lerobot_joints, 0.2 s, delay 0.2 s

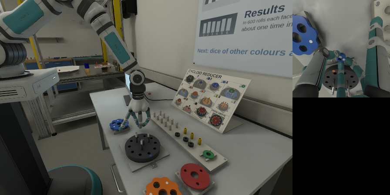R joints 11 49 101 -1 30 51, 583 -99 50, 0 -1 -100, 49 -87 1, 20, tips 0 -18 146, 102 -33 139, 11 15 146, -11 14 146, -100 -33 140. Torso joints 671. Base. Camera 464 -688 436, 24 90 -37, 96 -27 -3
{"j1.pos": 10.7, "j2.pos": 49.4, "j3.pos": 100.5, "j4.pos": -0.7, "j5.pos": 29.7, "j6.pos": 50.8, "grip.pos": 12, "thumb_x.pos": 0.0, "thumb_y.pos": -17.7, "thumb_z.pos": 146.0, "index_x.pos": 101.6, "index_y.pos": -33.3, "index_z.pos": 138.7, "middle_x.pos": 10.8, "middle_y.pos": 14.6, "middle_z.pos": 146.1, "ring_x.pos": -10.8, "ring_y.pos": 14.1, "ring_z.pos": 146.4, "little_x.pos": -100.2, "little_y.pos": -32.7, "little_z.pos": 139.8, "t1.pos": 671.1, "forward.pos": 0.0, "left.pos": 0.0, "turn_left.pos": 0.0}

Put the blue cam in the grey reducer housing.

{"j1.pos": 20.8, "j2.pos": 43.6, "j3.pos": 100.2, "j4.pos": -0.1, "j5.pos": 35.7, "j6.pos": 72.3, "grip.pos": 3, "thumb_x.pos": 0.0, "thumb_y.pos": 2.9, "thumb_z.pos": 133.1, "index_x.pos": 100.4, "index_y.pos": -32.7, "index_z.pos": 140.1, "middle_x.pos": -0.4, "middle_y.pos": -0.5, "middle_z.pos": 135.4, "ring_x.pos": 0.8, "ring_y.pos": -1.3, "ring_z.pos": 135.5, "little_x.pos": -100.0, "little_y.pos": -32.7, "little_z.pos": 139.7, "t1.pos": 671.0, "forward.pos": 0.0, "left.pos": 0.0, "turn_left.pos": 0.0}
